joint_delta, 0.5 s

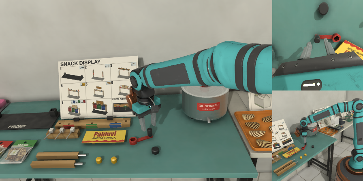R joints -16 5 108 0 66 -1, 661 172 63, 0 0 -100, -29 96 0, 42. Camera -40 381 641, 85 -21 -48, -30 -95 -11

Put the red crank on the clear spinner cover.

R499508531500456501496
